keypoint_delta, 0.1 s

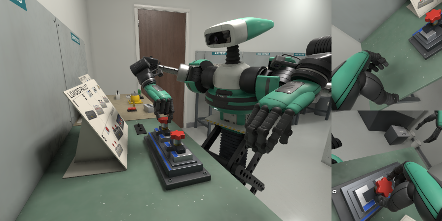R -11 206 643, 0 100 0, 78 -1 -63, 24, tips 16 22 124, 14 78 126, 6 45 63, -10 43 56, -22 42 51. L 225 164 343, -1 100 0, 96 1 28, 72, tips 15 -3 125, 21 -90 125, 4 -91 126, -13 -91 122, -28 -92 108. Base. Camera 335, 0 26 96, 100 0 0

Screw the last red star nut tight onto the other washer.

R486500499497501503504501497t500493500i500501499m500499503r500499502l501499501 L499500500497500499505500501t500500500i500500500m500500500r500500500l500500500 B500500500
